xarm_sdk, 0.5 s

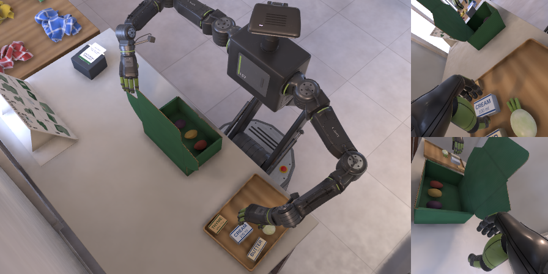R 413 -370 952, 6 6 -100, 62 78 8, 51, tips 15 14 124, 21 80 125, 4 80 125, -13 81 122, -28 82 110. L 477 380 874, 17 3 -99, -19 98 0, 46, tips 15 -16 124, 21 -77 126, 4 -77 125, -13 -78 122, -28 -80 109. Base. Camera 1019 652 2506, -36 -35 -87, -72 70 1
right.set_servo_cartesian([413.2, -369.7, 952.3, 175.2, 0.2, 141.3])
right.set_gripper_position(453)
right.move_thumb(14.7, 13.6, 124.3)
right.move_index(21.1, 79.8, 124.9)
right.move_middle(3.9, 79.8, 125.0)
right.move_ring(-12.9, 80.9, 121.7)
right.move_little(-27.6, 82.2, 109.5)
left.set_servo_cartesian([476.9, 379.6, 874.5, -179.8, 9.7, -169.1])
left.set_gripper_position(410)
left.move_thumb(14.7, -15.9, 124.4)
left.move_index(20.9, -77.2, 125.7)
left.move_middle(4.0, -77.4, 124.9)
left.move_ring(-12.7, -77.7, 121.6)
left.move_little(-27.6, -80.1, 109.5)
base.move(0.0, 0.0, 0.0)

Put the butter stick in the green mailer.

right.set_servo_cartesian([413.8, -369.4, 952.2, 175.2, 0.2, 141.3])
right.set_gripper_position(456)
right.move_thumb(14.8, 13.7, 124.3)
right.move_index(21.1, 79.4, 124.9)
right.move_middle(3.9, 79.2, 125.0)
right.move_ring(-12.8, 81.1, 121.7)
right.move_little(-27.6, 82.1, 109.5)
left.set_servo_cartesian([516.4, 449.0, 841.4, -180.1, 9.9, -169.0])
left.move_thumb(14.7, -16.0, 124.4)
left.move_index(20.9, -77.1, 125.7)
left.move_ring(-12.7, -78.4, 121.6)
left.move_little(-27.6, -80.2, 109.5)
base.move(-0.3, -0.1, 0.0)
